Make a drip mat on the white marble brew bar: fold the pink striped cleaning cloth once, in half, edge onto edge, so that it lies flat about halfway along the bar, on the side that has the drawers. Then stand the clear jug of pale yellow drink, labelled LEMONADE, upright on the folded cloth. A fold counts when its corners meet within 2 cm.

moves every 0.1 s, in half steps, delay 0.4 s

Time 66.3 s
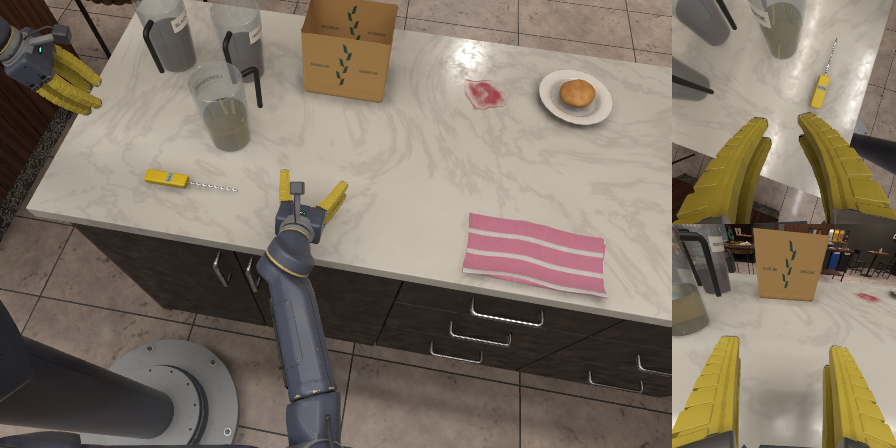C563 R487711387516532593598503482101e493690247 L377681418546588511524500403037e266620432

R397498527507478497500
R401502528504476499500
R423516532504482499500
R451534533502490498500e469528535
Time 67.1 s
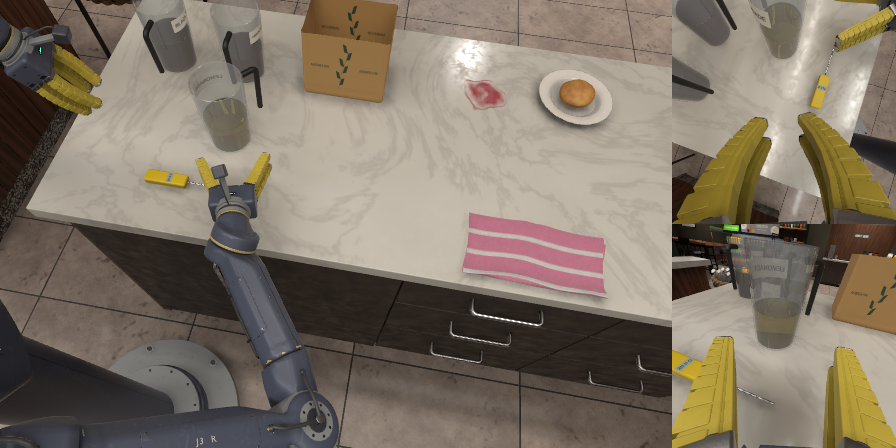C563 R445711400487524596599500513109e487696264 L377681418546588511524500403037e266620432

R499504528
R495508558
R491508569
R490504563
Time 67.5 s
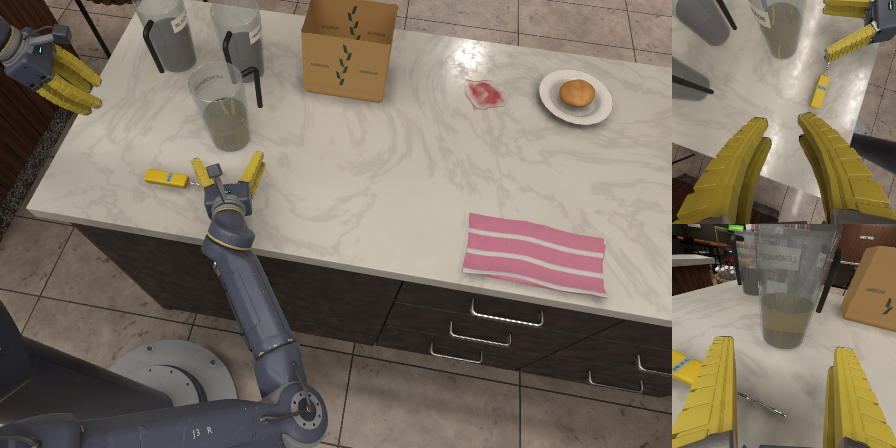C563 R441715403485524596599500515109e483700267 L377681418546588511524500403037e266620432

R491502557
R492500553
R494498544
R493500535
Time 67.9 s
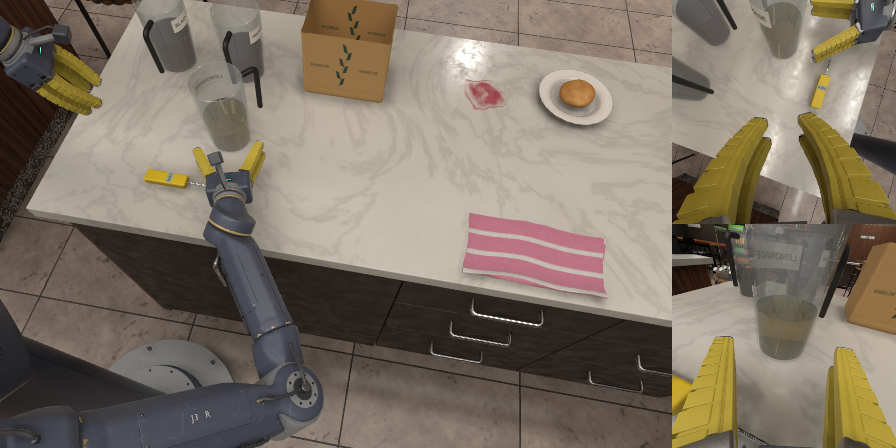C563 R441716413485524596599500515109e481699276 L377681419546588511524500403037e266620432

R494500533
R496500530
R496498520
R499500506
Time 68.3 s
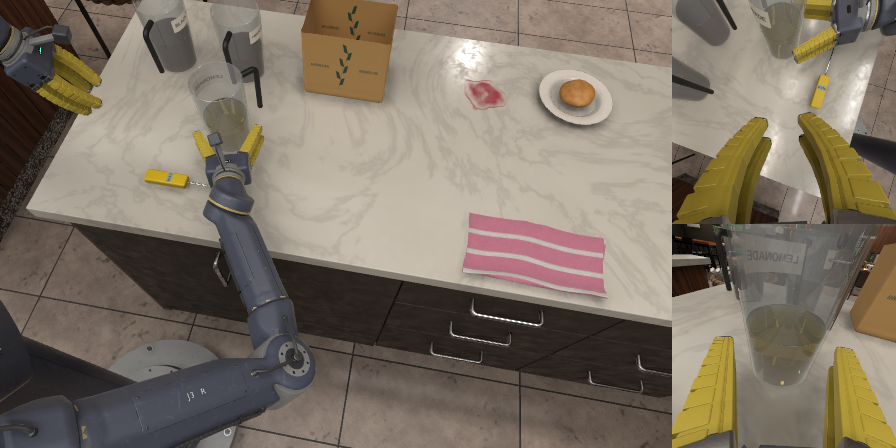C563 R439717424485524596599500515109e478698287 L377681418546588511524500403037e267620432

hold
R500500498500500500460
R500500500500500500460
R500500500500500500460
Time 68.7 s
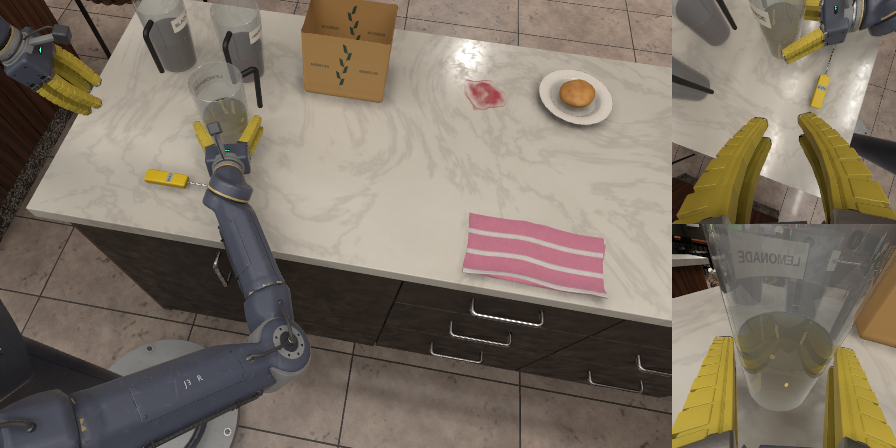C563 R438717430485524596599500515109e476696293 L377681418546588511524500403037e266620432

hold
R500500500500500500460
R500500500500500500490
R500500500500500500490
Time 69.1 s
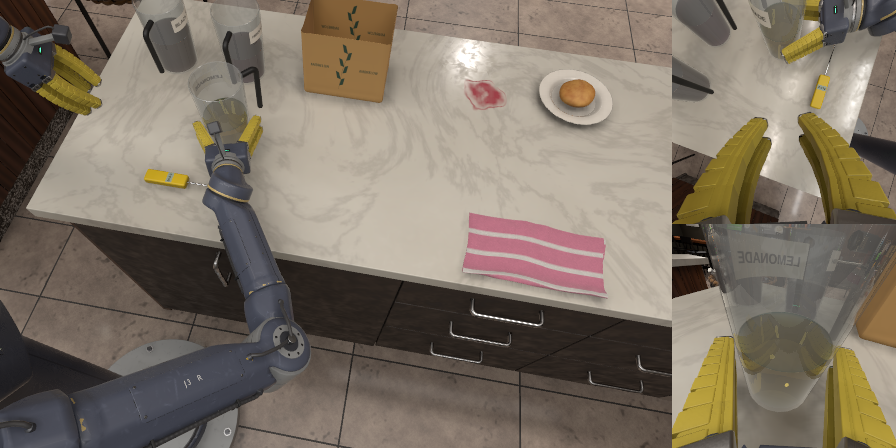C563 R438717430485524596599500515105e476696293 L377681418546588511524500403037e266620432

R500500500500500500490
hold
hold
hold
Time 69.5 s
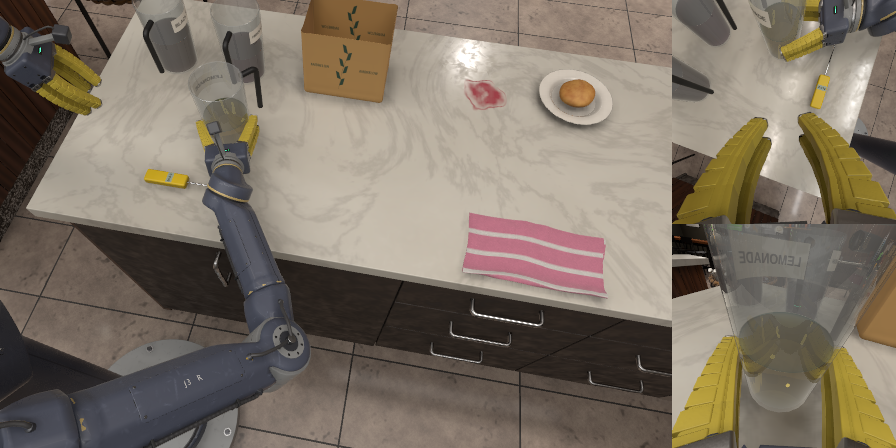C563 R438717430485524596599500515097e476696293 L377681418546588511524500403037e266620432

hold
R500486500
R504470499
R515452495502502500500
R535450486502508500500e521486484
R564466474500514500500e519502463
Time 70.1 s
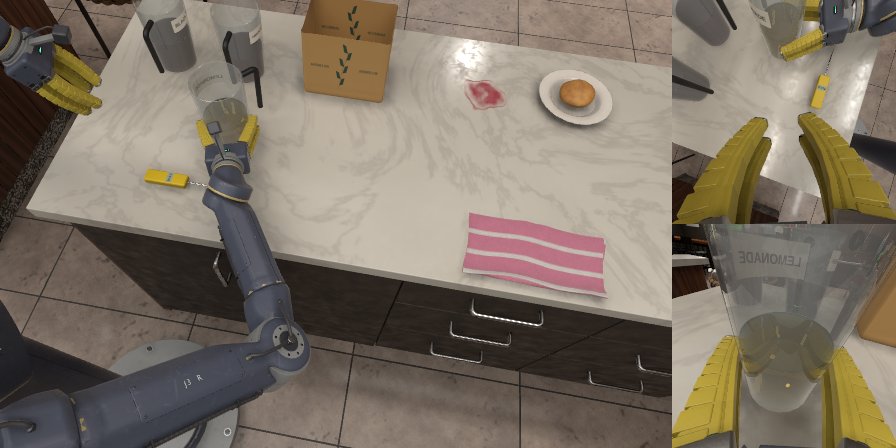C563 R438717430485524596599500515097e476696293 L377681418546588511524500403037e266620432

R586484464502518500500e518512448
R600496458502522500500e515514442
R598496458502522500500e513514443
R598496458500522500500
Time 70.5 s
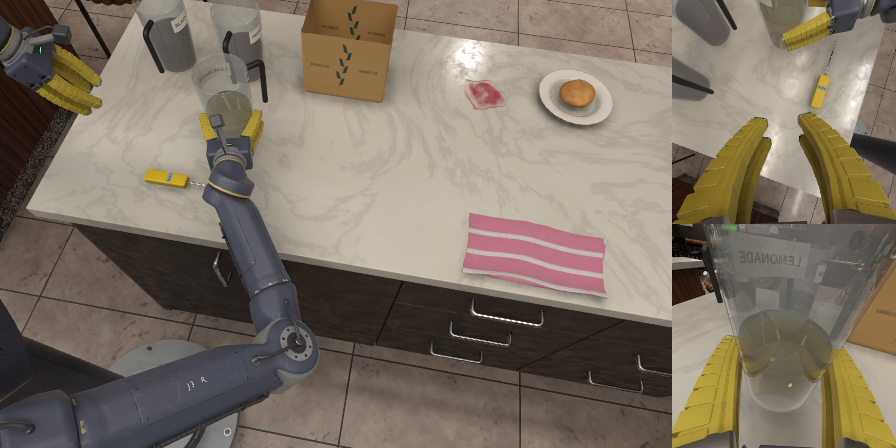C563 R443709428489525596599500511097e480693291 L377681418546588511524500403037e266620432

R598496458502522500500
R600496458502522498500
R600498458500522498500
R599496460500522500500
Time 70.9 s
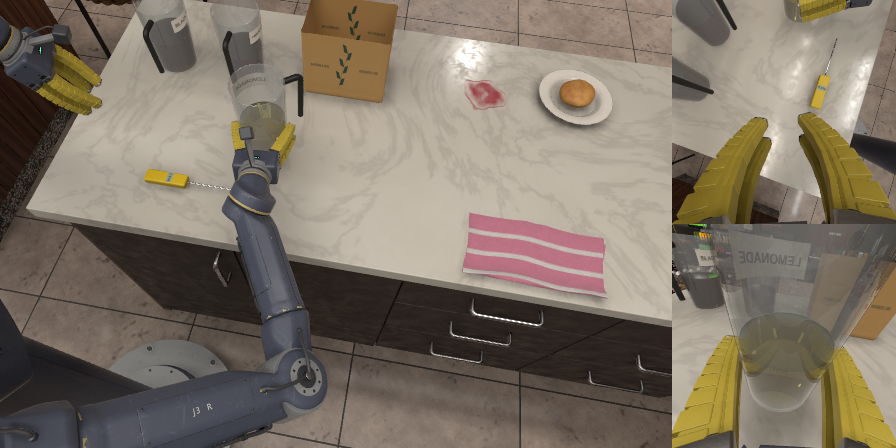C563 R464708419504525597600500496097e483695280 L377681419546588511524500403037e266620432

R598496458500522500500e503508462
R598498458500522500500e501510464
R598498458502522498500e502506468
R598496458502522498500
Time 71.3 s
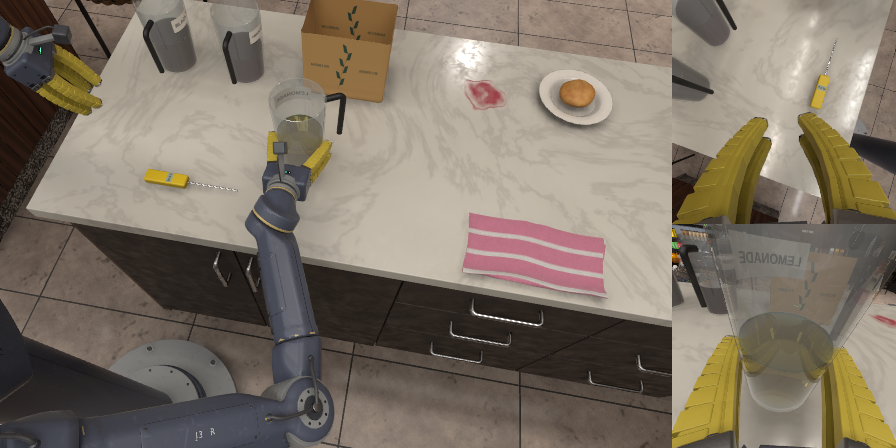C563 R485708410520525595598500480097e486696270 L377681418546588511524500403037e266620432

R596496457500522500500
R597494460500524500500
R595496459500522498500
R592496459500522498500
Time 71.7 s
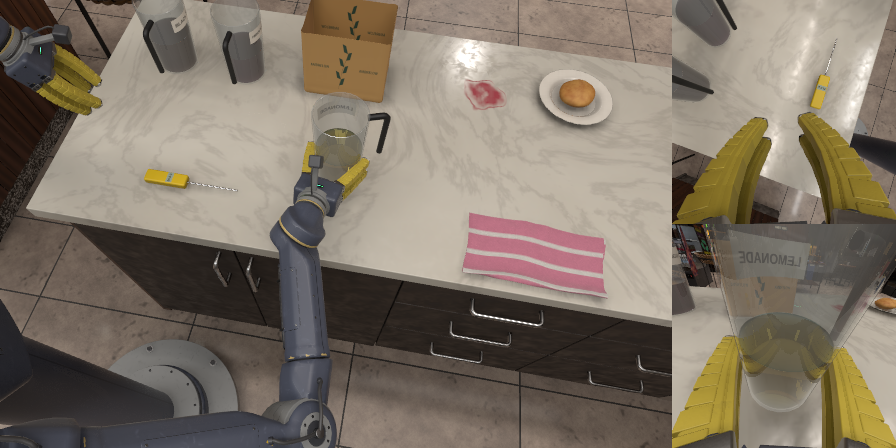C563 R506708401535524591593500464097e487697262 L377681418546588511524500403037e266620432

R592496459500522500500
R591496461500520500500e500500492
R591496461500520498500e499502494
R589498460500520498500
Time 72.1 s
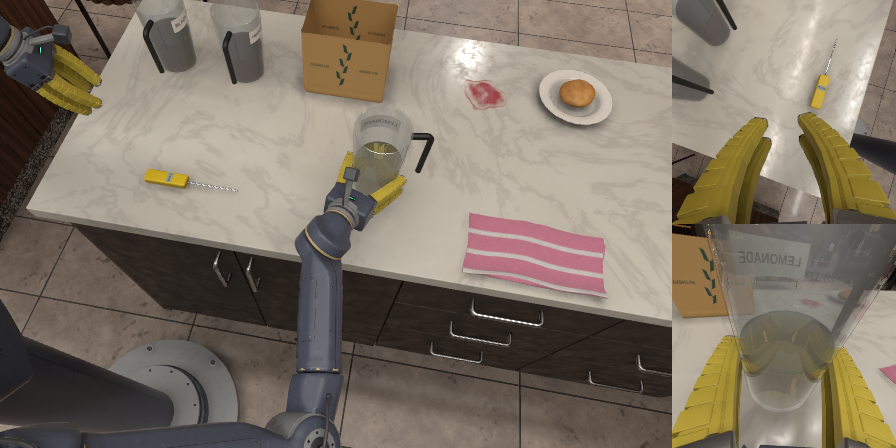C563 R526708392549525584586500450097e488696257 L377681418546588511524500403037e266620432

R589496460500520498500
R587494460502520500500
R587496460500520500500
R589496462500522500500
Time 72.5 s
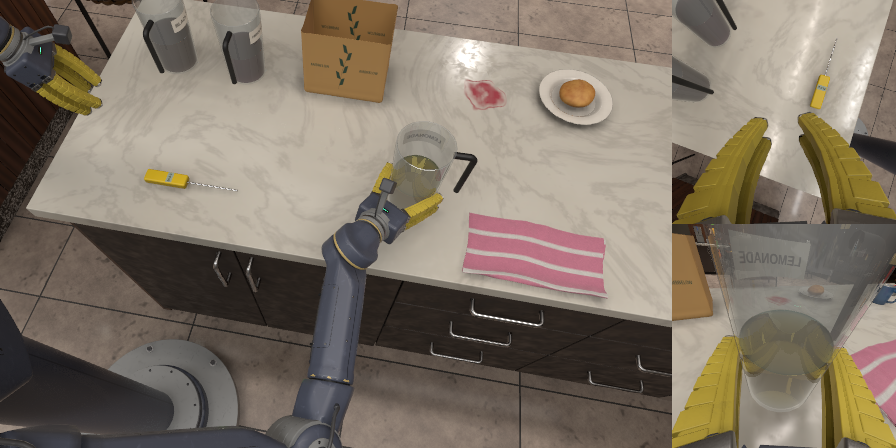C563 R546708383561525575578500437097e489695255 L377681418546588511524500403037e266620432

R589496462500522498500
R587496462500520498500
R587494460500520500500
R587494460500520500500
